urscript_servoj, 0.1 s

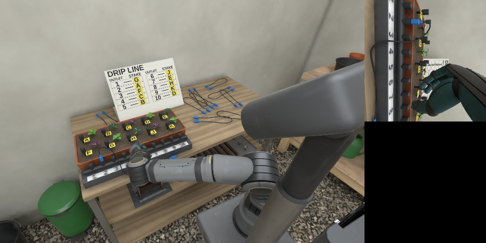R joints 64 -20 123 96 129 -63 -134, 377 316 976, 43 -57 -70, 88 44 19, 26, tips 13 20 105, 18 59 105, 3 59 105. Torso joints 395. Base. Camera -146 396 1544, 71 -32 -63, -41 -91 0
servoj([1.1246, -0.3477, 2.1498, 1.6797, 2.2571, -1.0960, -2.3413])
rq_move(172)
set_thumb([0.013, 0.020, 0.105])
set_index([0.018, 0.059, 0.105])
set_middle([0.003, 0.059, 0.105])
set_torso([0.395])
set_base([0.000, 0.000, 0.0000])

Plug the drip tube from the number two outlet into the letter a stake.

servoj([1.2078, -0.3510, 2.1469, 1.6325, 2.4116, -1.1776, -2.3425])
rq_move(171)
set_index([0.019, 0.059, 0.105])
